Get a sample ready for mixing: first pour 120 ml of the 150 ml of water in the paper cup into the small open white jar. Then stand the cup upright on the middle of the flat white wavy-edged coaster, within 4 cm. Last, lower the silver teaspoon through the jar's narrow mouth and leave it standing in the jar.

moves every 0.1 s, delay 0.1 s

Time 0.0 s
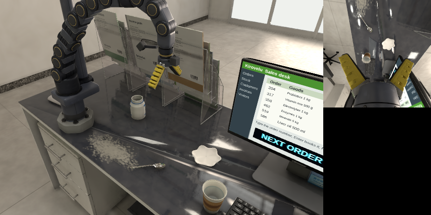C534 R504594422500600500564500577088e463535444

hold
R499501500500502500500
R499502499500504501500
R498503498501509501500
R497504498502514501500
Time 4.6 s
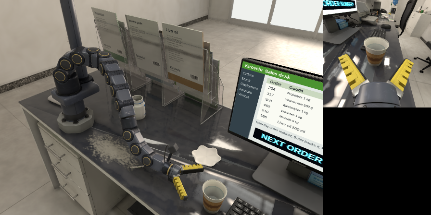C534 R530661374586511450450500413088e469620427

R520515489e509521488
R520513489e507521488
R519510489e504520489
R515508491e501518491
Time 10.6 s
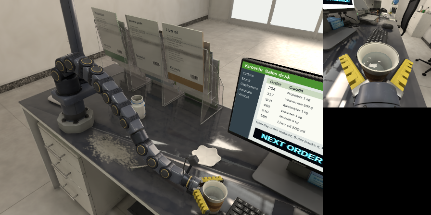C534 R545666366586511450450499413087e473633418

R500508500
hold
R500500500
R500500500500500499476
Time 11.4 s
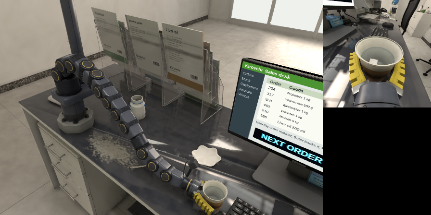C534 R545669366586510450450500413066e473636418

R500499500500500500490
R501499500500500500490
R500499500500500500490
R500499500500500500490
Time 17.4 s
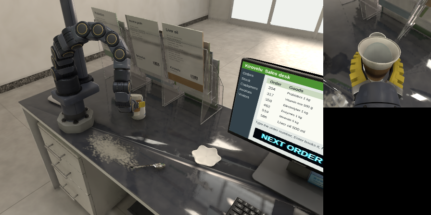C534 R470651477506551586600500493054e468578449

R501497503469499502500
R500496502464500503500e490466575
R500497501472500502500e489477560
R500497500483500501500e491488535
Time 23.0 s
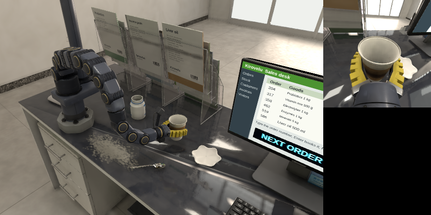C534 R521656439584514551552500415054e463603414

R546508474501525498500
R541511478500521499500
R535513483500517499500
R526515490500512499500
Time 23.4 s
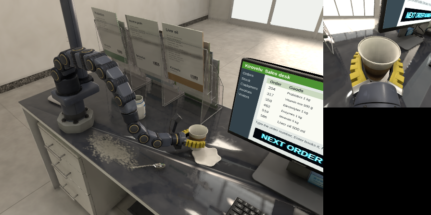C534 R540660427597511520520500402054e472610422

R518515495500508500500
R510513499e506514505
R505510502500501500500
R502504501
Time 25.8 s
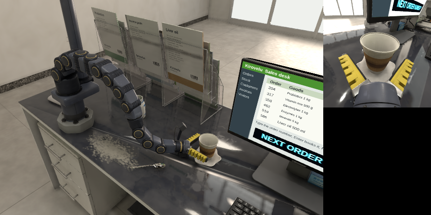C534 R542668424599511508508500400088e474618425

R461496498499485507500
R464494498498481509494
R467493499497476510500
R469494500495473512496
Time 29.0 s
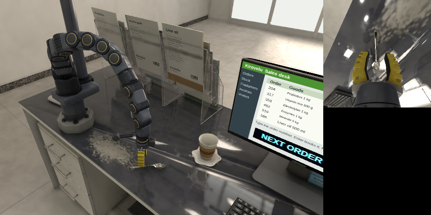C534 R483669409498600500503500600037e466580432

hold
hold
hold
R501503500500499500493
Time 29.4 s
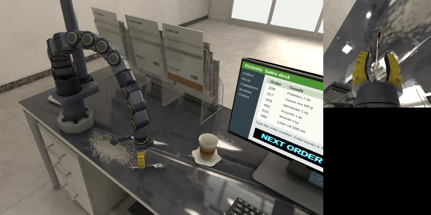C534 R483669408500600499498501600037e466580432

R501507500501499500483
R501512500501499500500
R501516500500499500492
R500516500500499500500
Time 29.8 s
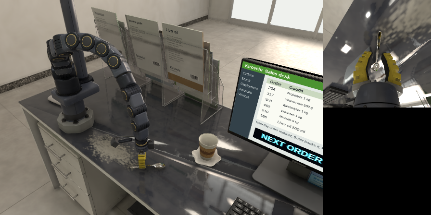C534 R483673408500600500497500600018e466584430

R500513500
R500508500
R500504500
hold
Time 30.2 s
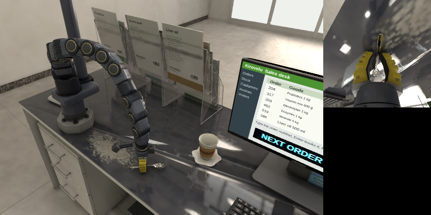C534 R483677408500600500496500600016e466586428

R500502500500500500491
R500502500500500500491
R500503500500500500493
R500502501500500500495
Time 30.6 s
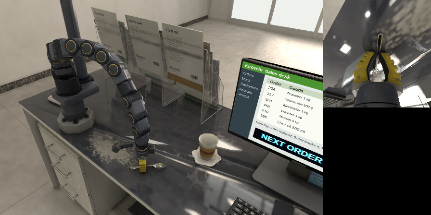C534 R483677408500600500496500600009e466587428

hold
hold
hold
hold
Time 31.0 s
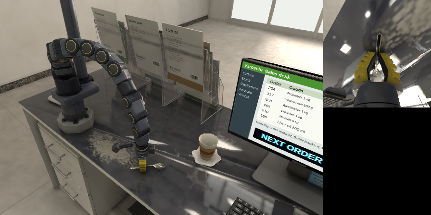C534 R484677408500600500496500600004e466586428

R500501501
R500499501
R500493501
R500485502
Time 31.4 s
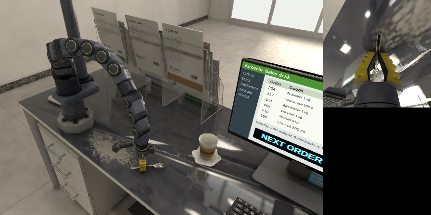C534 R483677408500600500496500600003e466585429

R499477506500503503500
R499472512500506506500
R498470520500509510500
R497469526500512513500e511477525
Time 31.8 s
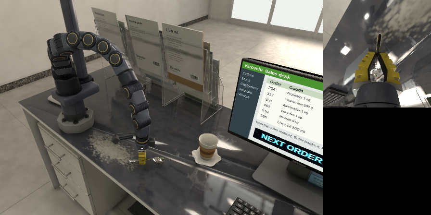C534 R483668411496600500500500600003e467579434

R496470532502516516500
R495473537504518518500
R495474538505519518500
R494475538506519518500
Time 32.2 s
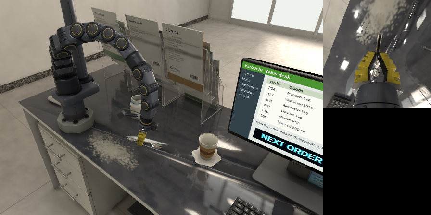C534 R481654426472596507525500597003e472570446

R495476537507518518500
R495477537508518518500
R495478538510519517500
R495479539511519516500
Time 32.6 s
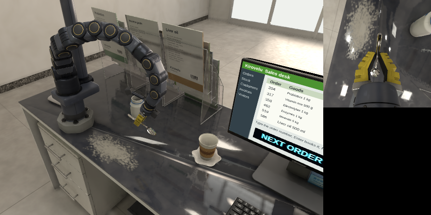C534 R479644443453584527550500587003e474568447

R494480539512519516500
R495481539513519515500
R495482539514519514500
R494483538515519512500
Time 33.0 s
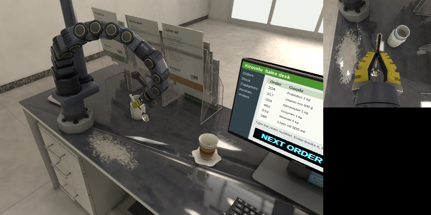C534 R477635459447566554572500570003e475566446

R494484538516519511500
R495485538516519510500
R495485538517519510500e497501495
R495486537517518508500e495501492
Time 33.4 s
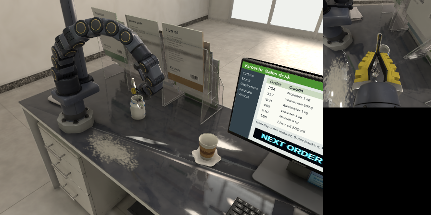C534 R474629474456546577587500550003e474566446

R494489536516516506500e494506494
R495493531514514505500
R497497522511511503500
R498501515508508502500
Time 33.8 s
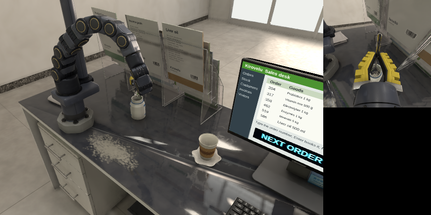C534 R472624490475519595597500526003e472569443

R499503508504505501500
R500504503
hold
hold
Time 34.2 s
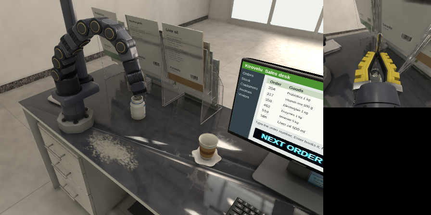C534 R472625493481514597598500520003e472572442

hold
R499503500
R499506500
R500510500
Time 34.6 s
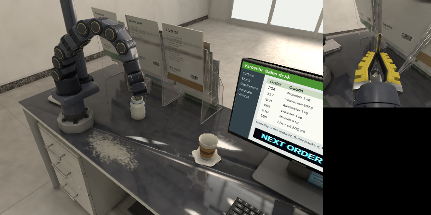C534 R471627493481514597598500520003e472573442

R501515500
R501521499
R500525499
R500528499
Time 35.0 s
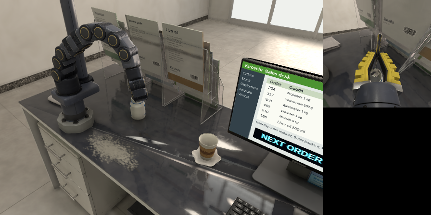C534 R472633493480514597598500520003e474579441

R501528499
R501526498
R500523498
R499517499
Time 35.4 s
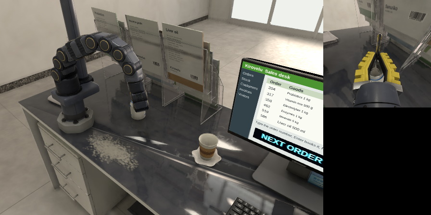C534 R472646492480514597598500520003e477592438

R499511500
R500506500
R501503500
hold
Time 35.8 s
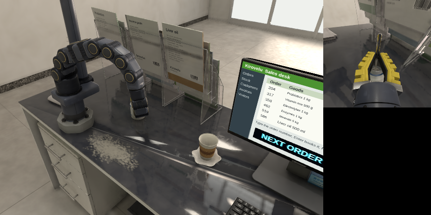C534 R472650492480514597598500520003e477596437

R500501500500500500505
hold
hold
hold
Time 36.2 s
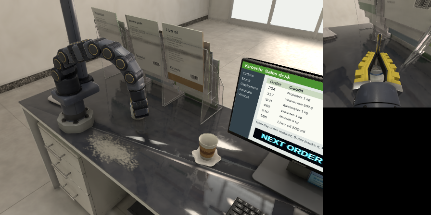C534 R472650492480514597598500520003e477596437

R500499500500500500505
R500499500500500500496
hold
hold
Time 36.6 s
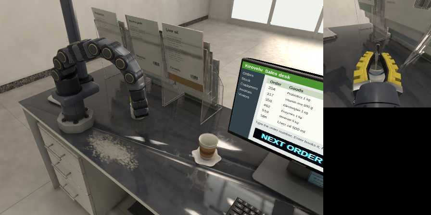C534 R472650492480514597598500520011e477596437

hold
hold
R500500499500500500504
R501498497500500500521
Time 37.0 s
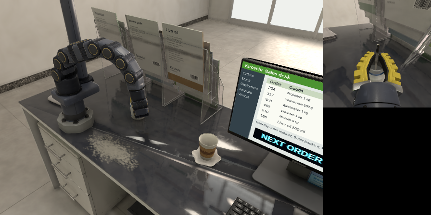C534 R472650492480514597598500520008e477596437

R501495494
R502492491499500500518
R503487486497500499500
R504482481494500498515
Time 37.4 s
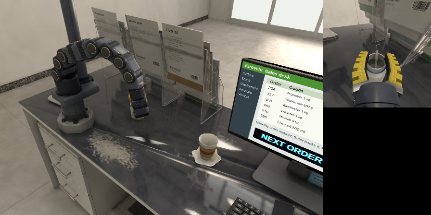C534 R472648490480515597598500520047e477594436

R504476478491500498500
R505471477490500498512
R505470478490500498500
R504473481490500498504
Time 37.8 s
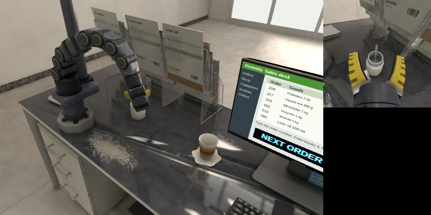C534 R474637480481528594598500520075e471574434

R502481488493500499500
R501488493496500500500
R501494497
hold
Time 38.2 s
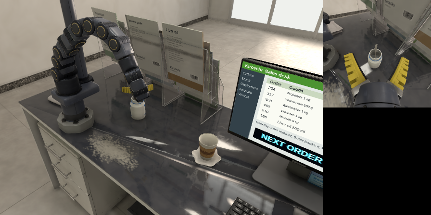C534 R475630475482537591598500519079e468566435

hold
hold
hold
hold
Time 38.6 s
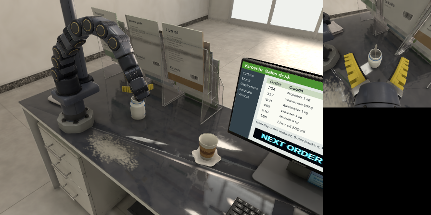C534 R475629475482537591598500519079e468566435

hold
hold
hold
hold
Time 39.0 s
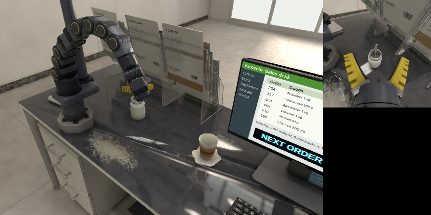C534 R475629475482537591598500519079e468566435

hold
hold
hold
hold
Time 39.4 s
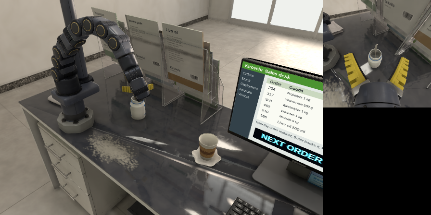C534 R475629475482537591598500519079e468566435

hold
hold
hold
hold
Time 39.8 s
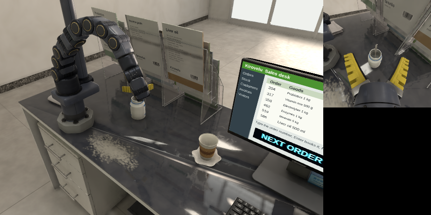C534 R475629475482537591598500519079e468566435

done
